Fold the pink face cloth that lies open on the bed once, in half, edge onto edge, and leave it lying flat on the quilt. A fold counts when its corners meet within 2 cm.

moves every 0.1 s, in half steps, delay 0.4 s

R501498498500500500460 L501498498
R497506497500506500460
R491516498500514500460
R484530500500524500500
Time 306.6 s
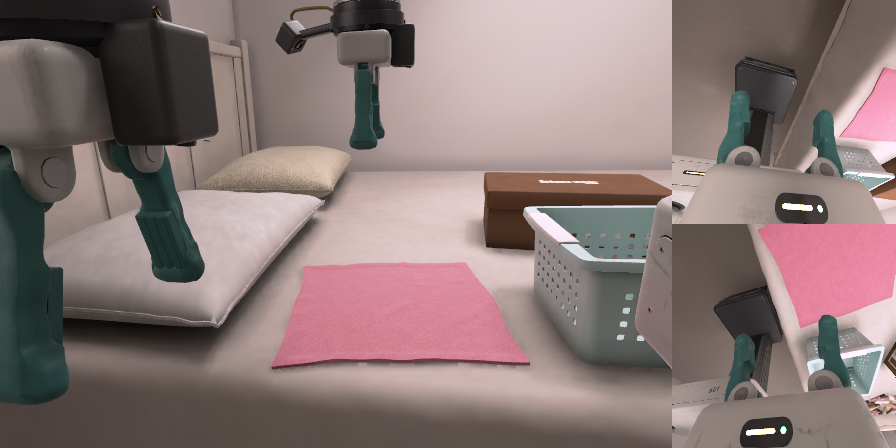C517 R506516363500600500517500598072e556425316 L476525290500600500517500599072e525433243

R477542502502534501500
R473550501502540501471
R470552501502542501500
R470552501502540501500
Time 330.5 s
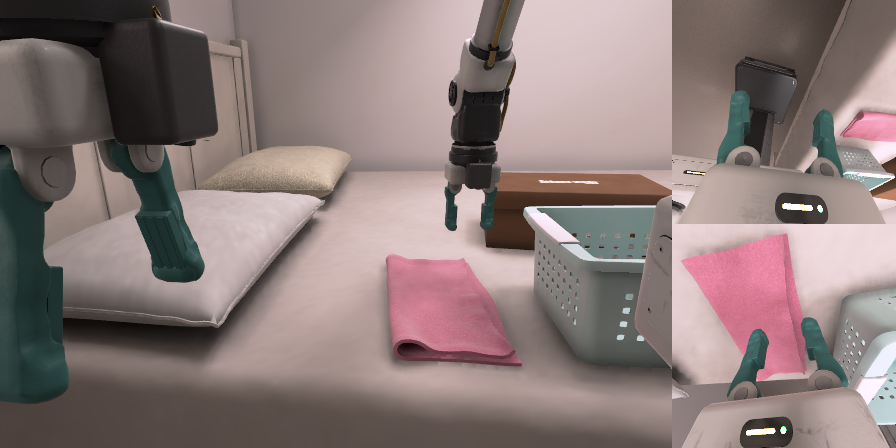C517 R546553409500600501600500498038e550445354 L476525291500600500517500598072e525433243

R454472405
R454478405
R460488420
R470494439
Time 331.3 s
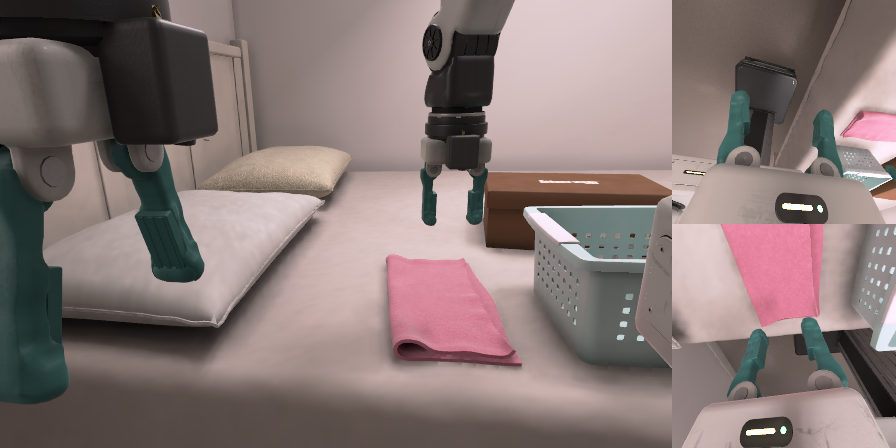C517 R530543376500600501600500498038e549430330 L476525290500600500517500598072e525433243

hold
hold
hold
hold
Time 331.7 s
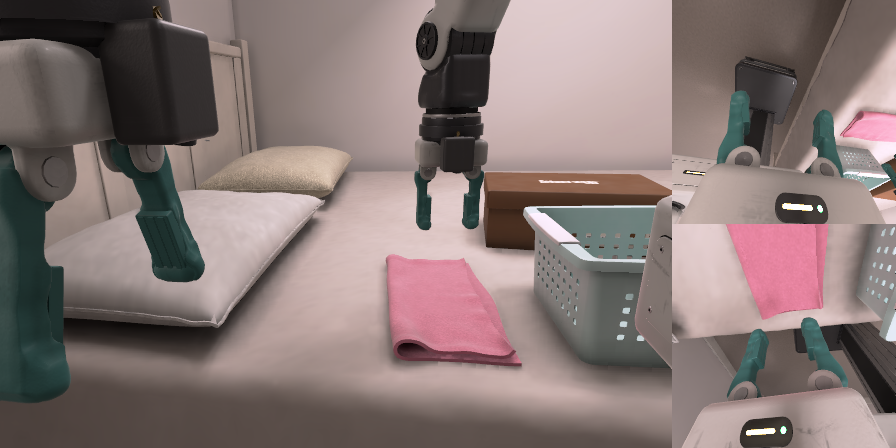C517 R529543375500600500600500498038e549430329 L476525291500600500517500598072e525433243

hold
hold
hold
hold
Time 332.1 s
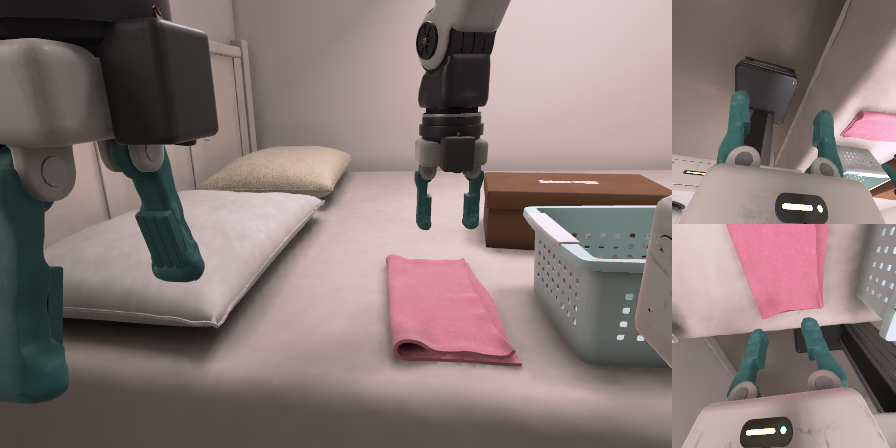C517 R529543375500600500600500498038e549430329 L476525291500600500517500598072e525433243

hold
hold
hold
hold
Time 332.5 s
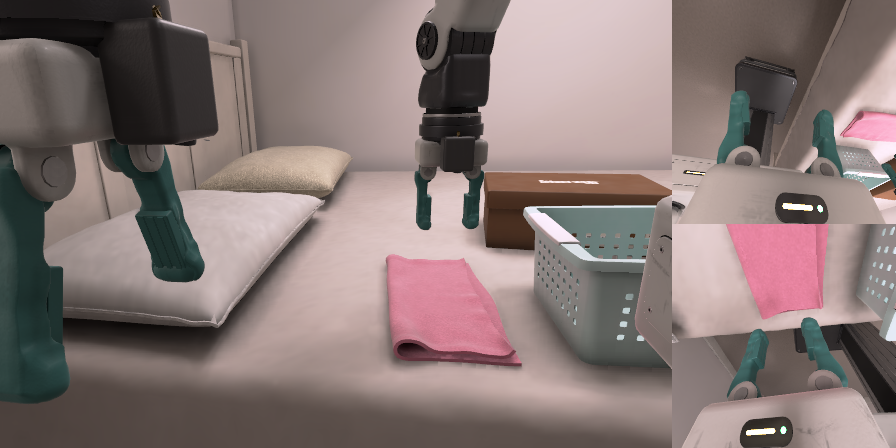C517 R529543375500600500600500498038e549430329 L476525291500600500517500598072e525433243

done
